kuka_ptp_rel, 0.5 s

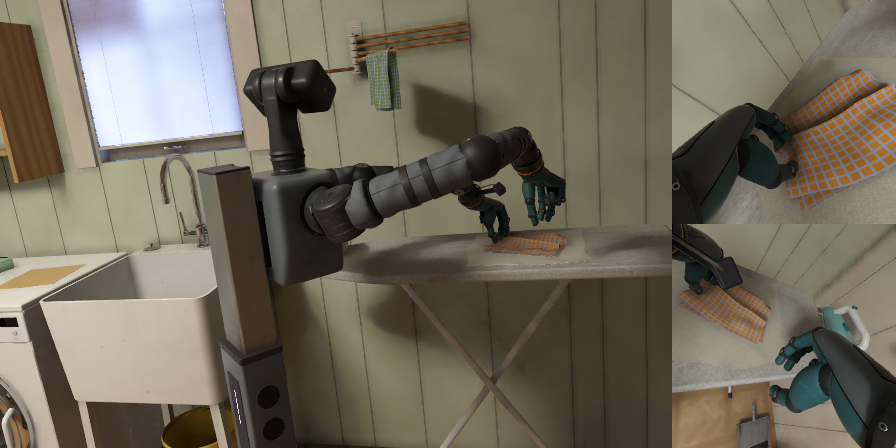R joints 115 44 -113 80 -87 53 -154, 583 -202 1012, 1 0 -100, 98 21 1, 28, tips 15 25 124, 24 69 126, 6 69 126, -10 40 66, -21 39 59. L joints 90 0 -106 40 59 -55 74, 679 30 909, 17 -2 -99, -95 -27 -16, 26, tips 15 -26 124, 23 -67 125, 6 -68 125, -10 -40 66, -22 -39 60. Torso joints 692. Camera -455 -1115 1357, 47 86 -22, 86 -50 -12

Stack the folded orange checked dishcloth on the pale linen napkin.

R: PTP_REL {A1 -0.03, A2 0.03, A3 -0.03, A4 0.07, A5 -0.06, A6 -0.06, A7 0.05}
R: GRIP(28.4)
L: PTP_REL {A1 10.12, A2 12.20, A3 2.09, A4 23.77, A5 5.29, A6 -8.72, A7 -1.16}
